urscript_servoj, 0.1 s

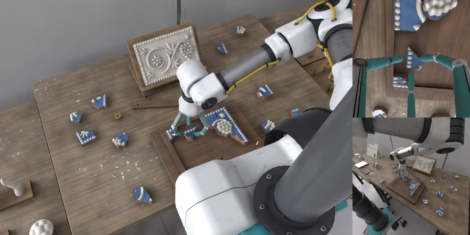R joints 76 37 -117 119 60 -66 -68, 422 -97 63, 0 0 -100, -93 36 0, 43, tips 0 -27 199, 24 14 200, -24 14 200. Torso joints 537. Base. Camera -75 159 997, 50 -21 -84, -38 -93 0
servoj([1.3235, 0.6531, -2.0438, 2.0818, 1.0500, -1.1573, -1.1853])
rq_move(193)
set_thumb([0.000, -0.027, 0.199])
set_index([0.024, 0.014, 0.200])
set_middle([-0.024, 0.014, 0.200])
set_torso([0.537])
set_base([0.000, 0.000, 0.0000])

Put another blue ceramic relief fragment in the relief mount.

servoj([1.3447, 0.6713, -2.0442, 2.1160, 1.0627, -1.1719, -1.2114])
rq_move(201)
set_thumb([0.000, -0.024, 0.199])
set_index([0.021, 0.012, 0.200])
set_middle([-0.021, 0.011, 0.200])
set_base([0.000, 0.000, -0.0001])
